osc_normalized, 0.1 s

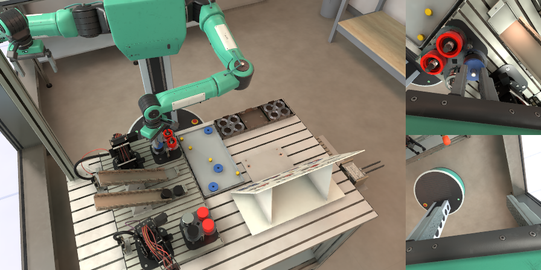R 293 -449 1169, -1 -1 -100, 0 -100 1, 110. L 561 -50 940, 0 0 -100, 72 -69 0, 21. Base. Camera 1331 -14 1926, -61 12 -78, 21 98 -1

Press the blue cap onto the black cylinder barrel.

[0.000, 0.000, 0.000, 0.000, 0.000, 0.000, -1.00, 0.002, 0.000, 0.018, 0.000, 0.000, 0.000, 0.62, 0.000, 0.000, 0.000]
